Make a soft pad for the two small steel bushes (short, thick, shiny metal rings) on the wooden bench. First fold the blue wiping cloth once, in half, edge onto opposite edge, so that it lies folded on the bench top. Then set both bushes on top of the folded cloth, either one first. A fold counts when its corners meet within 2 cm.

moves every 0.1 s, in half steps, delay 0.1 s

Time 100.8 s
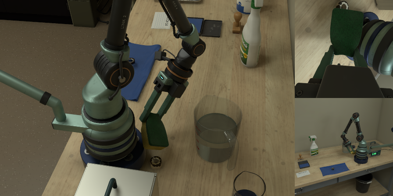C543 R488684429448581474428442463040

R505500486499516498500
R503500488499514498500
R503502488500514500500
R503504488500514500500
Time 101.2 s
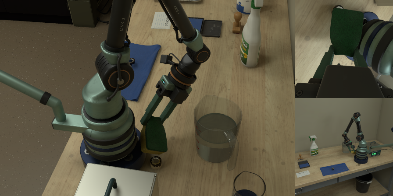C543 R489684425446582480423443472040

R504506489500512500500
R504510492500510500500
R505512496
R502514499
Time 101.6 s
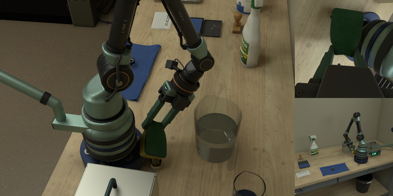C543 R490686423444582485421443479040

R500514500
R500514500503498500500
R502514499503496500500
R502514499503496500500
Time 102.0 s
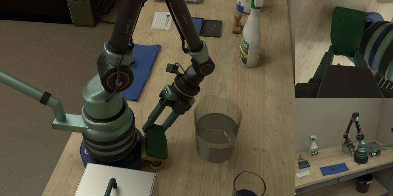C543 R490689423444582486421443477040

R500512500
R500508500502498499500
hold
hold
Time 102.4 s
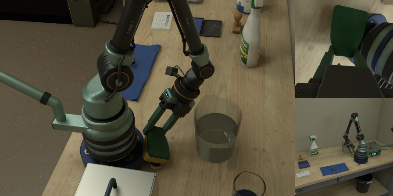C543 R490691423445582486422443475040

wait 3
R502500499
R502500499501500502500
hold
hold
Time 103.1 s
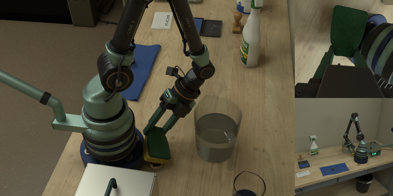C543 R490691423444582486422443475040

R497500500
R494502499500500503500
R494502499499498506500
R494500499499498506500
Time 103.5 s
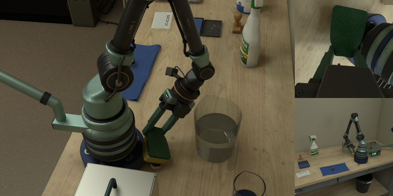C543 R489691422443581486423442475040

R494500499499498506500
R493502501499498506500
R493502501
R494502499500498503500
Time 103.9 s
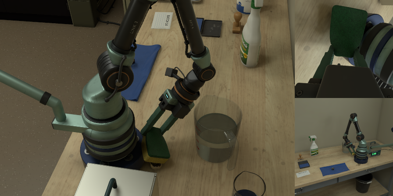C543 R488692423440579484426438474040

R494502499499498506500
R494500499499498506500
R496500501499498506500
R497500500
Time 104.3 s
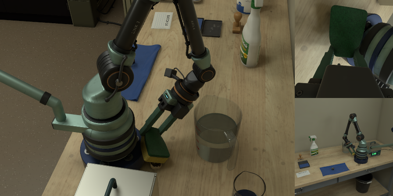C543 R487692423438576482429435473040

R497500500498498504500
R496500501499498506500
R496500501499498506500
R498500501498498504500
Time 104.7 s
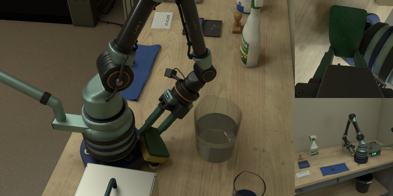C543 R486692423436574481431433472040

R498500501498498504500
hold
R497500500501498504500
R497500500499498506500
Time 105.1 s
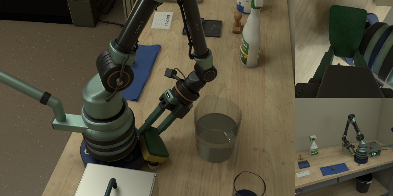C543 R486692423434572479433431472040

R498500501
hold
hold
R498502501498498501500
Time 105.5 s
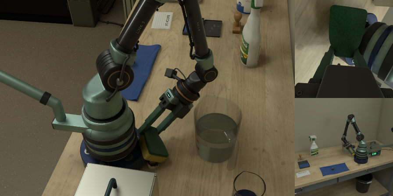C543 R486692423433571478435430472040

R497502502500498503500
R498500501500496503500
R498500501501496504500
R498500501499496506500
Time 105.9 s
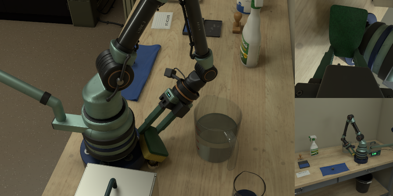C543 R485692424432569476437428470040

R497500502498498504500
R497500502498498504500
R500500503500496503500
R498500504500496503500
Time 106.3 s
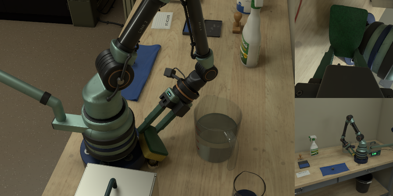C543 R485692424431567473440426470040

R497502502500496503500
R498502504500496503500
R498500504500494500500
R498500504500494500500
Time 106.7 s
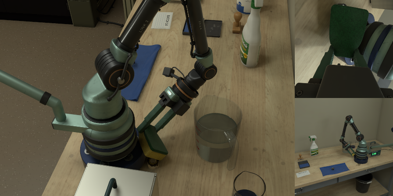C543 R484692425431566470443425468040

R498500504500494500500
R498500504500494500500
R498500504502494499500
R497500505502492499500
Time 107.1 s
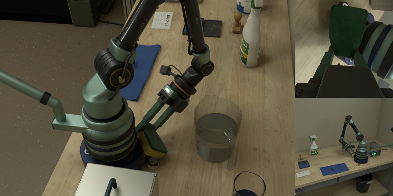C543 R484692426432566467444425465040

R496500508500490500500
R496498511502488499500
R496498511503486498500
R495498514502484496500
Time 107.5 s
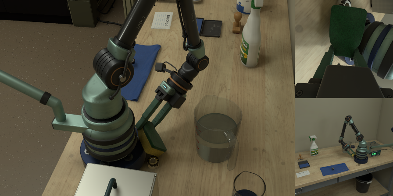C543 R483691428437567461446426460040

R497496515502484496500
R497496515503484495500
R494496515505484496500
R494496515505482496500
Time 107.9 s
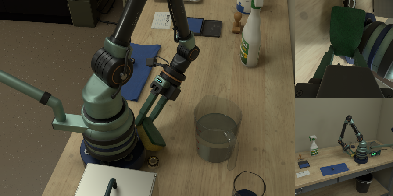C543 R482691432445570455449428452040

R495496517505482496500
R495496517505484496500
R495496517505484496500
R497496515504486499500
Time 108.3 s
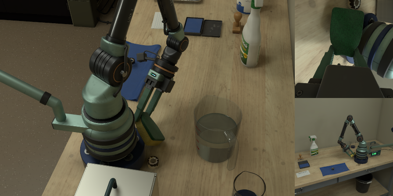C543 R481690435453573450454432443040

R497496512504488499500
hold
hold
hold
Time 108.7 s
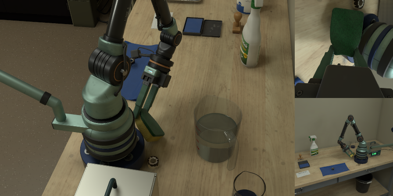C543 R481689437458575448458433438040

R504496499502506499500
R509490495502512496500
R509488493501518494500
R511486491499520493500
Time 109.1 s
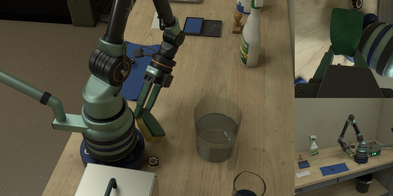C543 R482688437456576452453435440040

R513486490499522493500
R513488490501522494500
R511490489499520496500
R512492486499522496500
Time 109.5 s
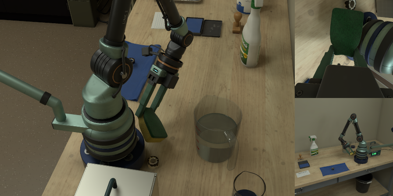C543 R485685434453578459441438449040

R512496483500524497500
R511500481500524497500
R511502481499522498500
R511500481500522500500
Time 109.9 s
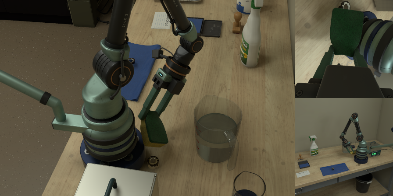C543 R487684430448579469431439461040

R511500481500522500500
R508502481499520498500
R506502485499518498500
R506502485499516498500
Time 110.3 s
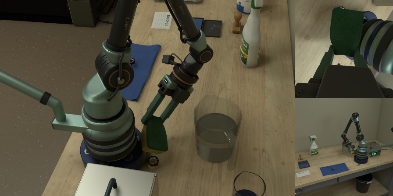C543 R489685426443579478426439472040

R505502486500516500500
R502504486500514500500
R501508492502506499500
R499512496504498499500
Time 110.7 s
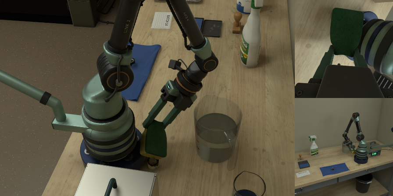C543 R490685423441580485423439481040

R499512498504494499500
R497512500504494499500
R497512500
R497510500504496499500
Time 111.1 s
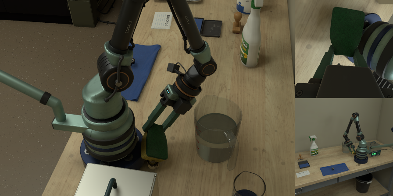C543 R490688423442580486423441476040

R499510498504494499500
R499512498504496499500
R497512500504496499500
R497510500504496499500
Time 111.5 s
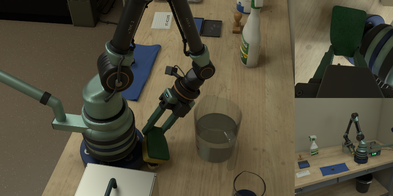C543 R489691422443581486424442472040

R500506500
hold
R500500500500500500500
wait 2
R500500500501498502500
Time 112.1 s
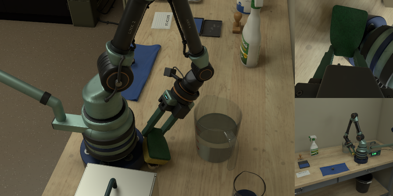C543 R489692422444581486424442470040

R497498500501496504500
R497498500501496504500
R497498500501498504500
R496498498501498504500
